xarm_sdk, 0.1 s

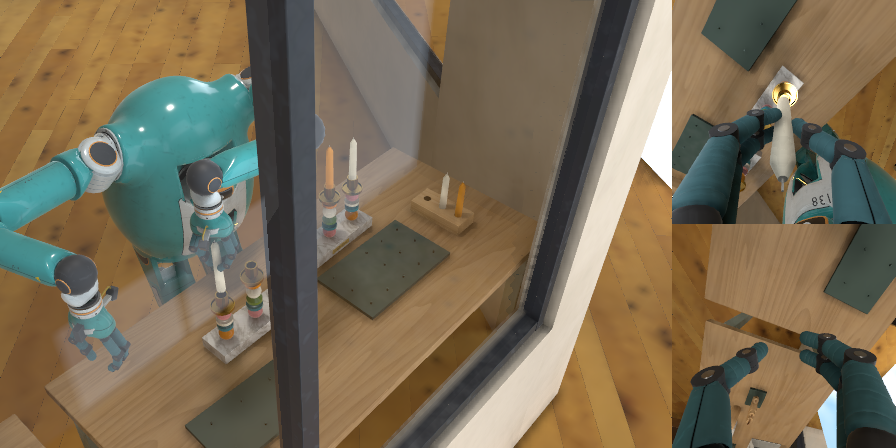R 419 -466 262, 0 0 -100, 87 50 0, 35, tips 0 -27 146, 12 25 146, -12 25 147. L 373 -157 293, 0 0 -100, -76 -64 0, 9, tips 0 15 145, 12 -11 146, -12 -11 146. Base. Camera 1395 -740 1432, -55 50 -67, 67 74 1
right.set_servo_cartesian([418.8, -466.4, 262.0, -180.0, 0.1, 120.0])
right.set_gripper_position(233)
right.move_thumb(0.0, -26.6, 145.8)
right.move_index(11.5, 25.2, 146.5)
right.move_middle(-11.5, 25.0, 146.6)
left.set_servo_cartesian([373.5, -157.0, 292.6, -179.8, 0.1, -49.9])
left.set_gripper_position(61)
left.move_thumb(0.0, 15.4, 144.7)
left.move_index(11.5, -10.5, 146.1)
left.move_middle(-11.5, -11.0, 146.1)
base.move(0.0, 0.0, 0.0)

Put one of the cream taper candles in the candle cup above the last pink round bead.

right.set_servo_cartesian([418.8, -466.4, 262.1, -180.0, 0.1, 120.0])
right.set_gripper_position(235)
right.move_thumb(0.0, -26.9, 145.7)
right.move_index(11.5, 25.6, 146.4)
right.move_middle(-11.5, 25.6, 146.6)
left.set_servo_cartesian([373.1, -156.7, 291.6, -179.8, 0.1, -49.9])
left.set_gripper_position(0)
left.move_thumb(0.0, 6.0, 140.6)
left.move_index(11.5, -4.5, 144.0)
left.move_middle(-11.5, -2.8, 143.0)
base.move(0.0, -0.2, 0.0)
